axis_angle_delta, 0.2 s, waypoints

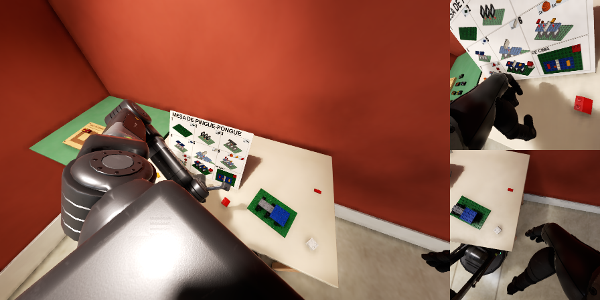R 332 -329 307, -57 29 -77, 82 8 -57, 96, tips 15 -12 123, 21 106 124, 4 106 125, -13 107 122, -28 104 102. L 187 290 89, -5 -5 -100, -64 -77 7, 28, tips 16 -17 107, 16 -76 107, 6 -43 74, -10 -40 66, -22 -39 59. Base. Head 40 52. Camera 48 48 722, 47 40 -79, 64 -77 0

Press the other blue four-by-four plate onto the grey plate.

right position: 0.0 0.0 0.0; rotation: -0.31 0.90 0.31 0.1
left position: -1.5 4.5 -1.2; rotation: 0.00 0.00 1.00 6.5; gripper: 2.8; thumb: 0.0 0.1 0.1; index: 0.0 0.0 0.0; middle: 0.0 0.0 0.0; ring: 0.0 -0.1 -0.1; little: 0.0 0.0 0.0
base: 0.0 0.0 0.0
